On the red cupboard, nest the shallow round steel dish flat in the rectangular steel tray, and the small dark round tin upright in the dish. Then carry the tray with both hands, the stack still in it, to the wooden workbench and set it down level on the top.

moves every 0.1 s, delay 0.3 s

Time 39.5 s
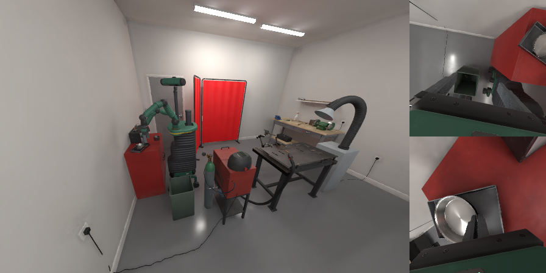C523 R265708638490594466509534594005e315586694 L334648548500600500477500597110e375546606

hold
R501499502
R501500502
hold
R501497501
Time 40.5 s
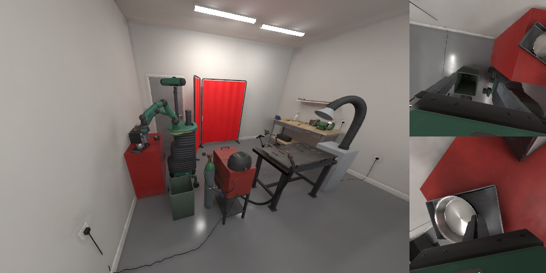C523 R265709638491594466509534594005e314587694 L334648547500600500477500597110e375546606

R501498501
R501499501500500500525
hold
hold
R501499501
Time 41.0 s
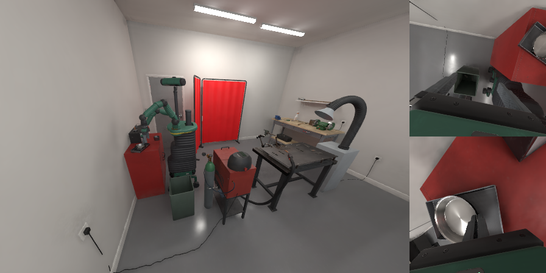C523 R265709638491594467509534594005e314587693 L334648548500600500477500597110e375546606

hold
hold
hold
R501495502
R502492503
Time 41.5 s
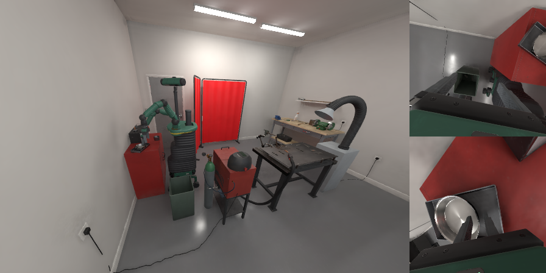C523 R265710638490594467509534594030e314587693 L334648548500600500477500597110e375546606

R502488505
R502485506
R502480508
R504477510500500500503
R505474513501499500500
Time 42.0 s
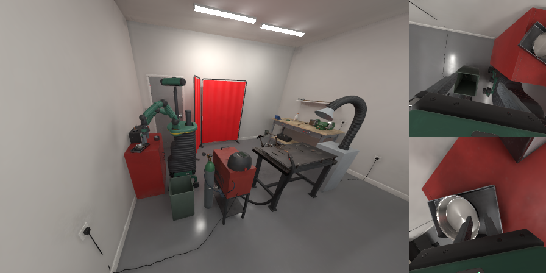C523 R266706639490594466509534594030e315585694 L334648548500600500477500597110e375546606

R506472516501498501510
R508472520502497502500
R510473523504495503510
R510477526505494503500
R511482527504494503510
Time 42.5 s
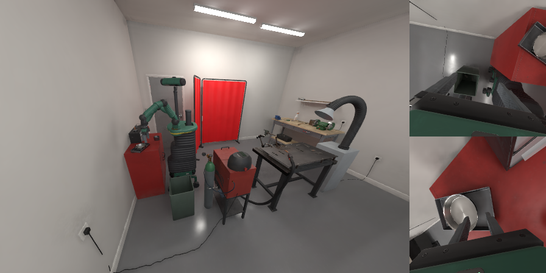C523 R268693646489594467506533594043e320571700 L334648548500600500477500597110e375546606

R513486530504494504500
R515488531505494504511
R517490531505494504500
R518492530505494503510
R517495530505494503500
